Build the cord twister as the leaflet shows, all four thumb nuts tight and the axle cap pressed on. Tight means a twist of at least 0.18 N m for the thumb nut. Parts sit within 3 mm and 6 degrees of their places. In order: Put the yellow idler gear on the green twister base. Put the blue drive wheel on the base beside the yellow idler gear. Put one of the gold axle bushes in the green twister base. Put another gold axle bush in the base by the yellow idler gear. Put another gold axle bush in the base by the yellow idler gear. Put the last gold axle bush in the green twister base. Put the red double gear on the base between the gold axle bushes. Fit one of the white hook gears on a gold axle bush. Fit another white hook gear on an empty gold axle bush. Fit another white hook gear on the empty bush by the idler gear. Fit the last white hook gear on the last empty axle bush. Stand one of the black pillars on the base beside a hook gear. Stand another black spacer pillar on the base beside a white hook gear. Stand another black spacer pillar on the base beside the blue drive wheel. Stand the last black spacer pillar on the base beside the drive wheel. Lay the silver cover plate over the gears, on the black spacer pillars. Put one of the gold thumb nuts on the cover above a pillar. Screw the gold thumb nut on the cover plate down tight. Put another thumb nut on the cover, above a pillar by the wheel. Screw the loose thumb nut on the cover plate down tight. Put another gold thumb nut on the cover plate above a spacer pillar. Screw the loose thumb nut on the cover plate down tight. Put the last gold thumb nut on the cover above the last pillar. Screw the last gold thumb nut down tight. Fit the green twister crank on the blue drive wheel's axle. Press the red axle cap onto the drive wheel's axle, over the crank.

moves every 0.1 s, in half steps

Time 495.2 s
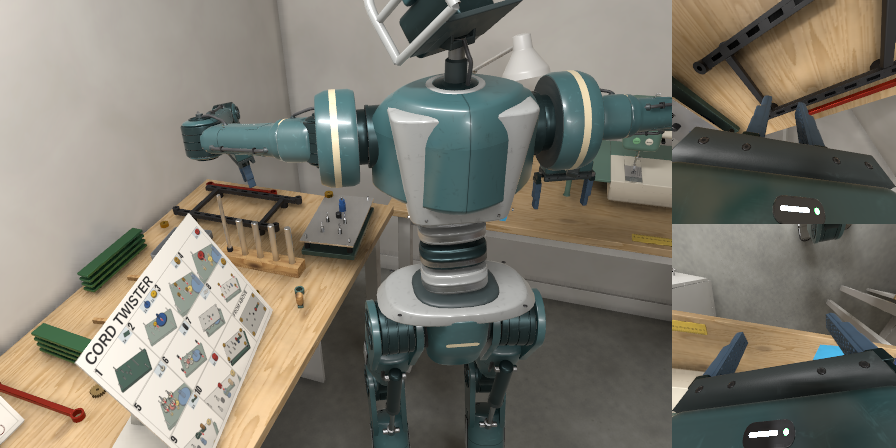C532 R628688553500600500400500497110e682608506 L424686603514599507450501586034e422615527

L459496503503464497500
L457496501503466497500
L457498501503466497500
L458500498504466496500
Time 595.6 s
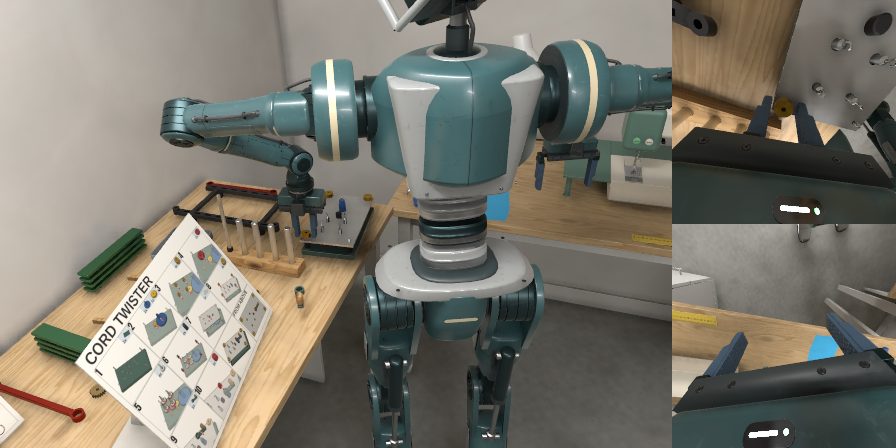C532 R628675553500600500400500497110e682594505 L467698551499600499598501480033e417601515

L500500500500458500500
L499500499500432500500
L499500499500410500500
L500500500500400500500e500500497
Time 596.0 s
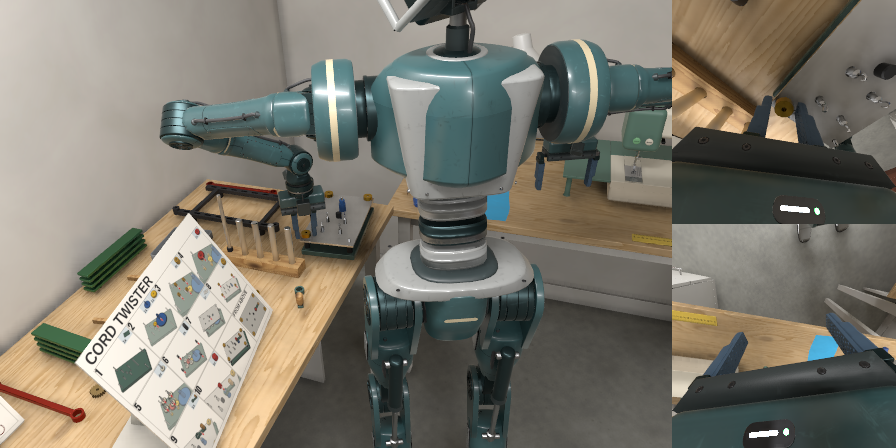C532 R628675553500600500400500497110e682594505 L467698551500600499596501529033e417602514

L500500500500398500500e501500499
L500500500500400500500e500502497
L500500500500398500500
L500500500500396500500
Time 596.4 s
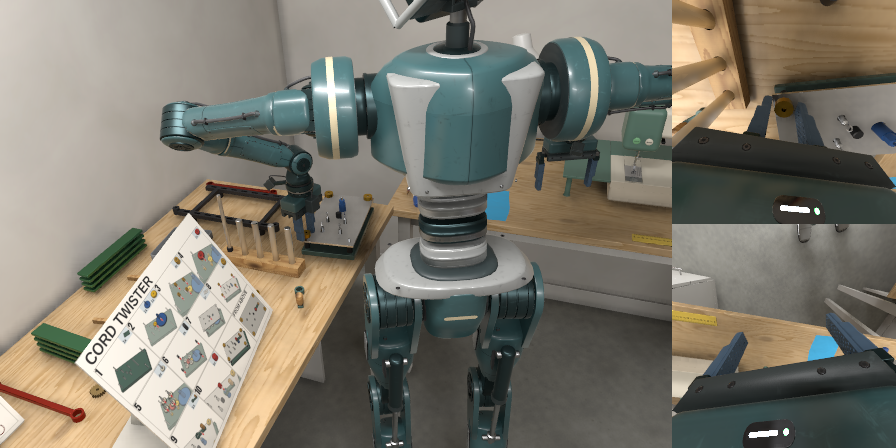C532 R628675553500600500400500497110e682593506 L467698550501600499548501588033e417603513

L500500500500398500500
L500500500500398500500
L500500500500398500500
L500500500500398500500
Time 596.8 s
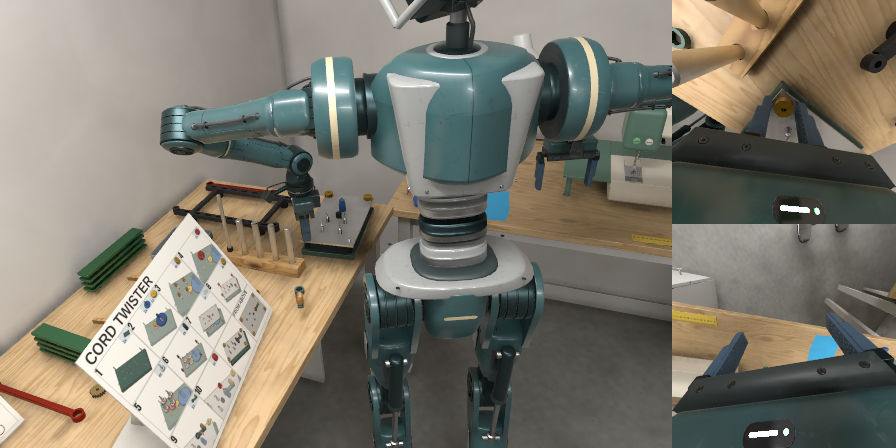C532 R628675553500600500400500497110e682593506 L468698551501600500472501596033e417604512

L500500500500398500500
L499500499500398500500e500500500
L500500500500400500500
L500500500500398500500
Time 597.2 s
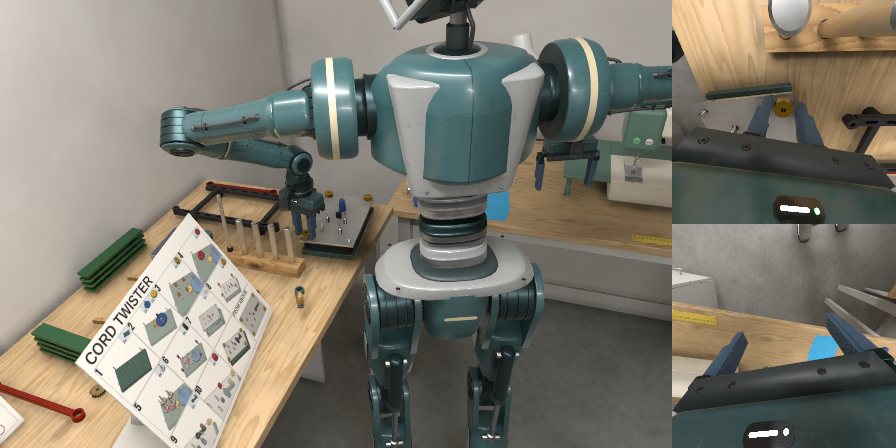C532 R628675553500600500400500497110e682594506 L468698551501600501413501549033e417605511

L500502500500396500500
L500500500500396500500
L500500500500398500500
L500500500500398500500
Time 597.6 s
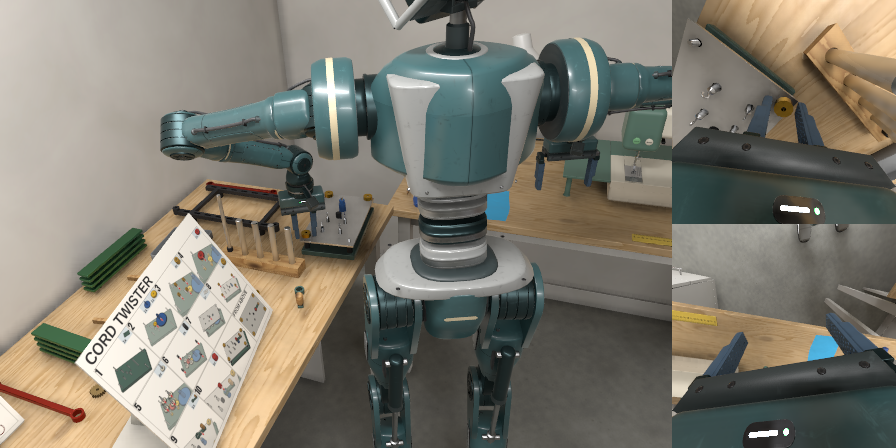C532 R628675553500600500400500497110e682594506 L468698551500600501404501473033e417606510

L500500500500398500500e500500500
L500500500500398500500e500498500
L501500501501398499500e500502497
L501502499500416500500
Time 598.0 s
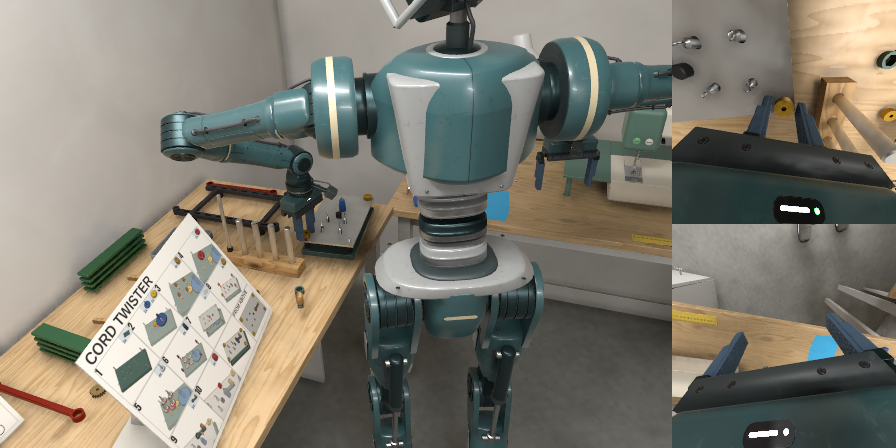C532 R628675553500600500400500497110e682593506 L467698551500600501450501413033e417607510

L500500500500436500500
L500498500500462500500
L500500500500486500500
hold
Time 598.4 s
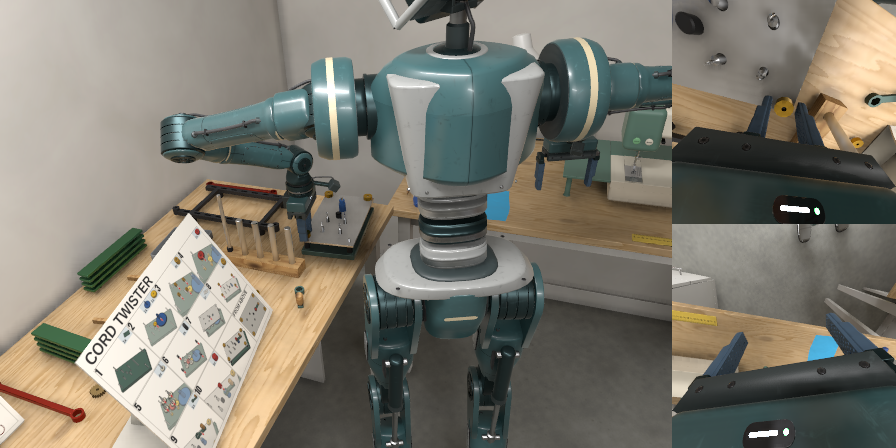C532 R628675553500600500400500497110e682594506 L467698551499600501480501402033e417607509

hold
L500500500500500500496
hold
hold
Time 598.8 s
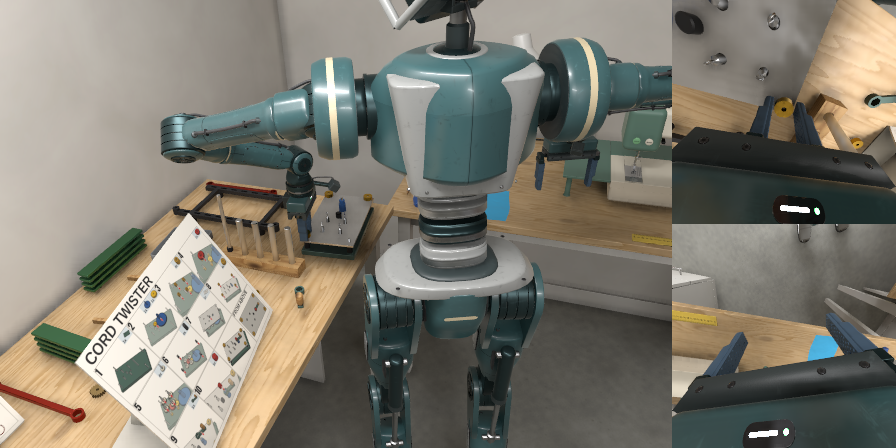C532 R628675553500600500400500497110e682594506 L467698551499600501480501402029e417607509

L500500500500500500496
hold
L500500500500500500496
hold
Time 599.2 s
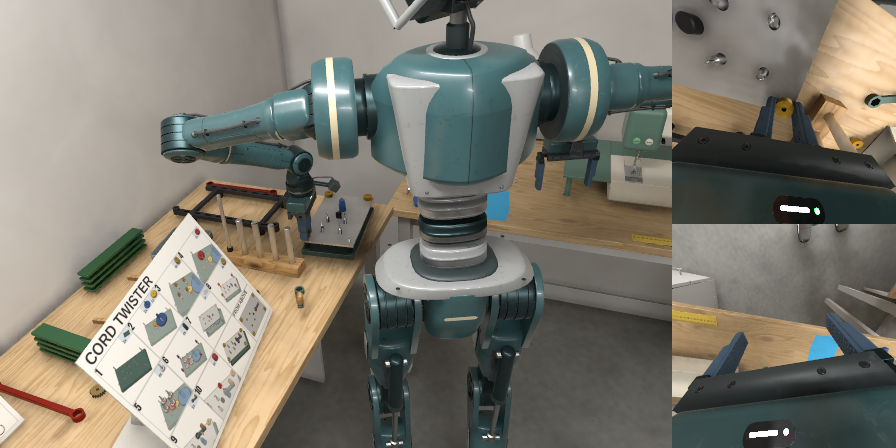C532 R628675553500600500400500497110e682594506 L467698551499600501480501402023e417607509

L500500500500500500496
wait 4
L500500500500502500500
L500500500500520500500
L500500500500542500500
L500500500500568500500
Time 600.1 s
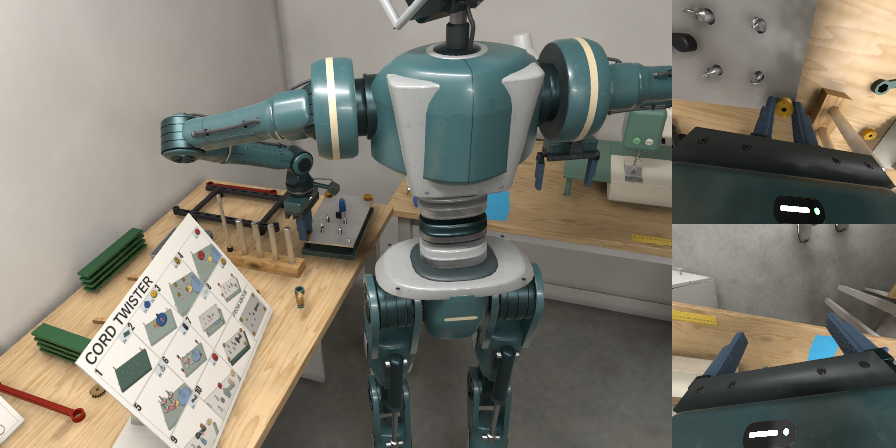C532 R628675553500600500400500497110e682594506 L467698551499600501459501409023e417607509

L500500500500590500500
L500500500500600500500
L500500500500602500500e500492506
L500500500500602500500e500490508
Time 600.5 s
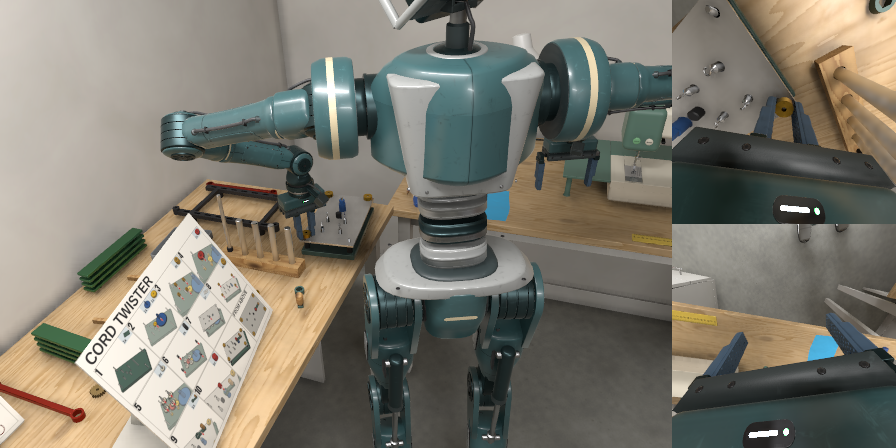C532 R628675553500600500400500497110e682593506 L468698551500600501407501462023e417606510

L500500500500602500500
L500500500500602500500
L499500499500602500500
L499500499500602500500
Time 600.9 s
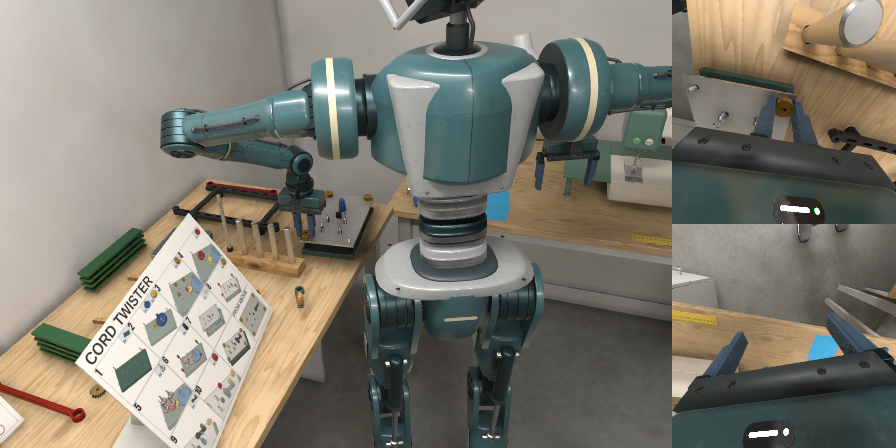C532 R628675553500600500400500497110e682594506 L468698551501600501407501538023e417605511

L499500499500602500500
L499500499500602500500
L499500499499602501500e500492508
L499500499499604501500e501492510
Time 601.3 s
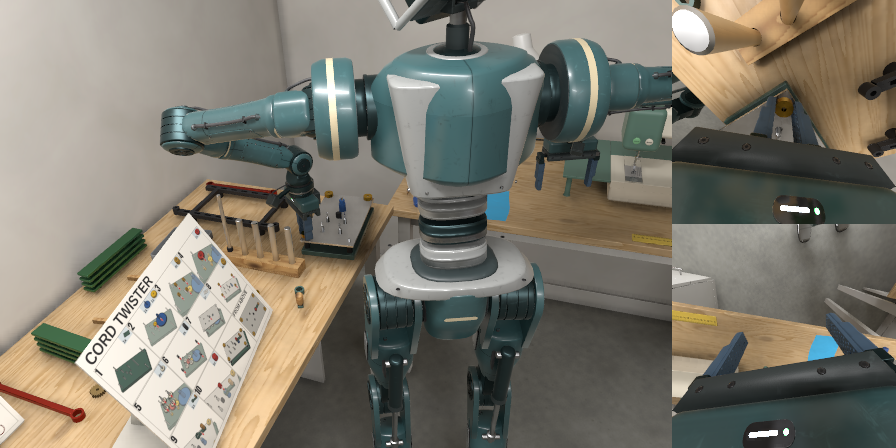C532 R628675553500600500400500497110e682594506 L468698551501600500461501592023e417604512

L499500499500602500500e501494507
L499500499500602500500
L500500500500602500500
L500500500500602500500
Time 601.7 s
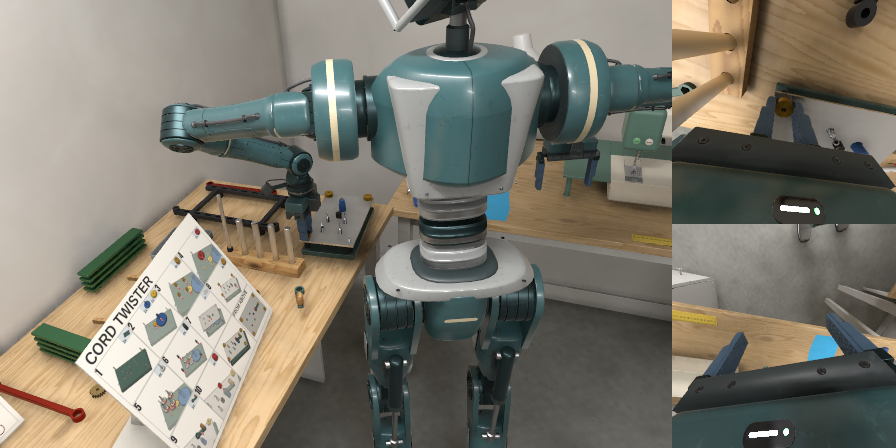C532 R628675553500600500400500497110e682594505 L467698550501600499537501593023e417603513

L500500500500602500500
L500500500501602501500
L499500501501602501500e501490507
L499500501500604500500
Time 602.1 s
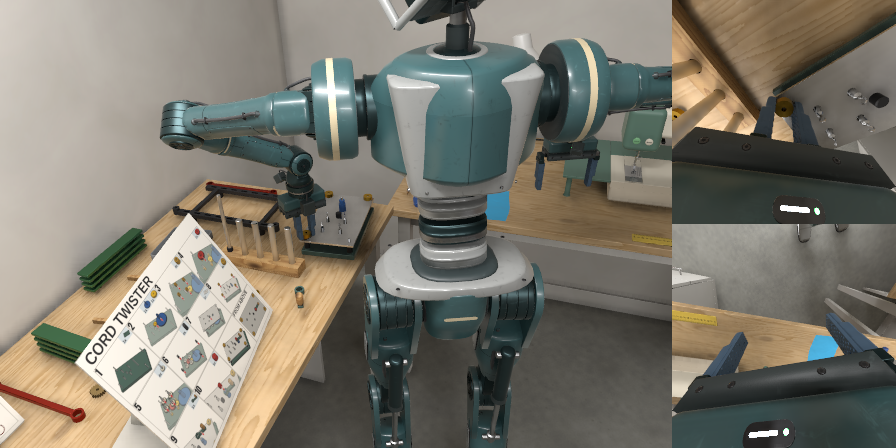C532 R628674553500600500400500497110e682594506 L467699551500600499592501539023e417602514

L499500501500600500500
L499500501500584500500
L499500501500566500500
L499500501500540500500
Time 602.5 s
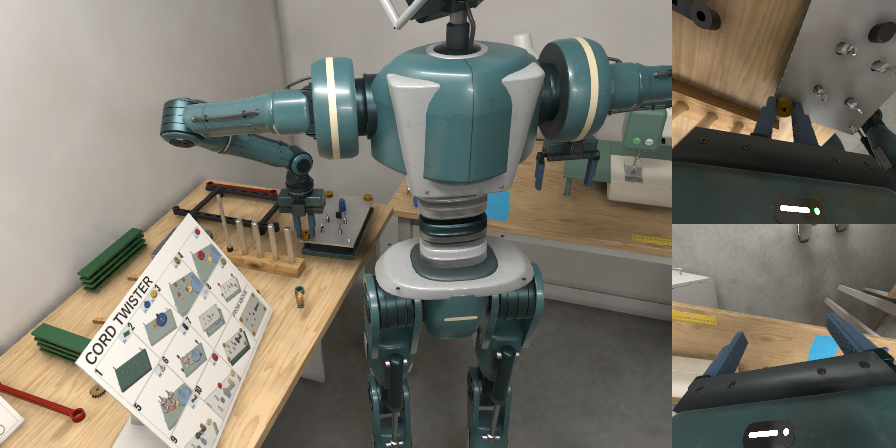C532 R628675553500600500400500497110e682594506 L467699551499600499599501483023e417601515

hold
hold
L499500501500500500515
L499500501500500500510
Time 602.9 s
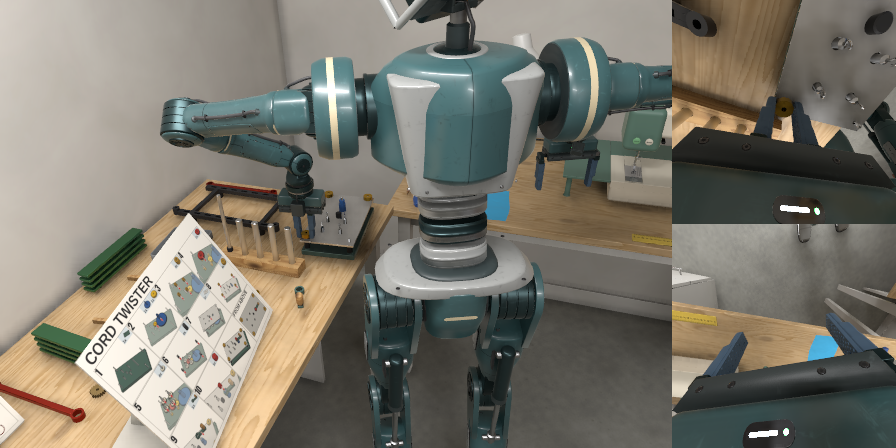C532 R628675553500600500400500497110e682593506 L467699551499600499598501479027e417601515

L499500501500498500500
hold
hold
hold
L500500500500498500500
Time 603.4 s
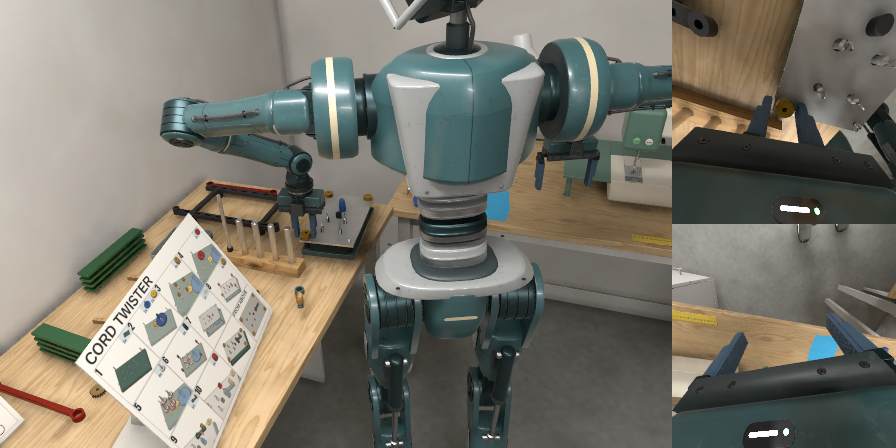C532 R628675553500600500400500497110e682593506 L467699551499600499598501480033e417601515

L500500500500482500500
L500500500500458500500
L500500500500432500500
L501500499500410500500
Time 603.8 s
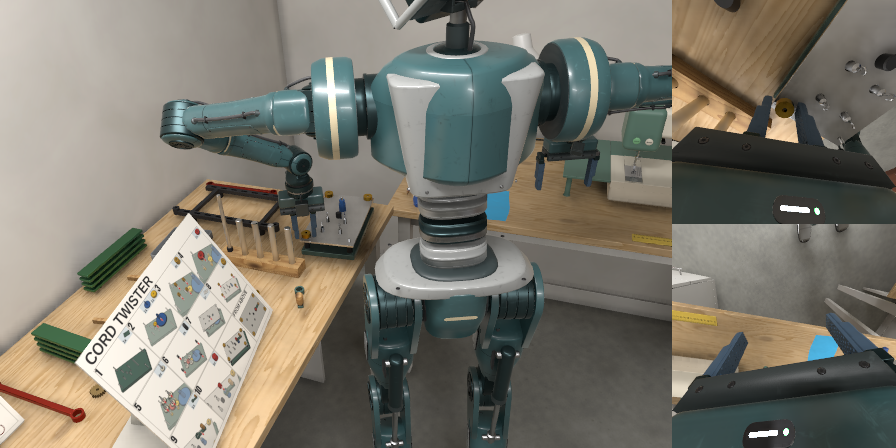C532 R628675553500600500400500497110e682593506 L467699551499600499598501520033e417602514

L501500499500400500500e499502499
L500500500500398500500
L500498500500398500500
L499500499500400500500
